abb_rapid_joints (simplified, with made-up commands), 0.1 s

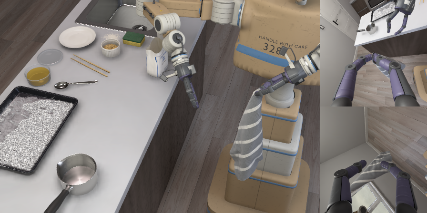R joints 106 83 -94 131 -44 0 -54, 425 -276 1132, 61 53 -59, -67 -4 -74, 34, tips 0 -26 146, 0 25 146. L joints 99 11 -53 87 -74 -6 160, 460 -67 1280, 35 -75 -56, -89 -9 -44, 0, tips 0 4 147, 0 -8 146. Torso joints 554. Camera 1513 -11 2239, -66 -24 -71, -32 95 -2
T_ROB_R: MoveAbsJ [106.4,82.8,-93.8,131.5,-44.4,-0.5,-54.4], v10, fine, tool0;
T_ROB_R: g_MoveTo 33.8;
T_ROB_R: Set_thumb [0.0,-25.5,145.8];
T_ROB_R: Set_index [0.0,24.9,146.4];
T_ROB_L: MoveAbsJ [98.7,11.0,-52.5,87.3,-74.4,-6.2,159.7], v10, fine, tool0;
T_ROB_L: g_MoveTo 0.0;
T_ROB_L: Set_thumb [0.0,3.7,146.8];
T_ROB_L: Set_index [0.0,-8.5,146.3];
Set_torso [554.5];

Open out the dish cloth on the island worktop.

T_ROB_R: MoveAbsJ [103.6,83.2,-95.6,132.0,-40.4,-1.1,-47.3], v150, fine, tool0;
T_ROB_R: g_MoveTo 34.1;
T_ROB_R: Set_thumb [0.0,-26.2,145.8];
T_ROB_R: Set_index [0.0,24.6,146.2];
T_ROB_L: MoveAbsJ [101.3,9.8,-56.0,83.8,-74.7,-4.0,162.3], v150, fine, tool0;
T_ROB_L: Set_thumb [0.0,-30.2,122.5];
T_ROB_L: Set_index [0.0,35.1,112.8];
